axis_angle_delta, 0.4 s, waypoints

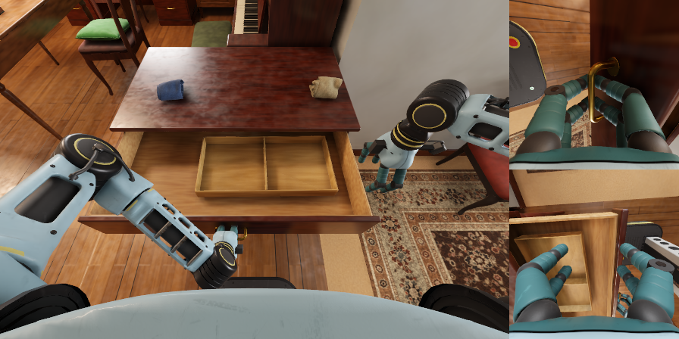R 399 -305 241, 0 0 -100, -100 5 0, 70, tips 18 -43 131, 19 43 131, -19 44 131, -19 -43 131. L 289 77 42, 50 -1 -86, 86 0 50, 0, tips 19 2 128, 19 -7 131, -19 -6 131, -19 2 128. Base. Head 0 58. Camera 122 -2 705, 53 0 -85, 0 -100 0

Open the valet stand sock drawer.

right position: 0.0 0.0 0.0; rotation: -0.68 -0.73 0.05 0.1; gripper: 7.0; thumb: 0.0 0.0 0.0; index: 0.0 0.0 0.0; middle: 0.0 0.0 0.0; ring: 0.0 0.0 0.0
left position: -0.3 0.0 0.1; rotation: 0.45 0.88 0.13 0.2; gripper: 0.1; thumb: 0.0 0.5 0.2; index: 0.0 -0.2 0.0; middle: 0.0 -0.2 0.0; ring: 0.0 0.5 0.2
base: 0.0 0.0 0.0
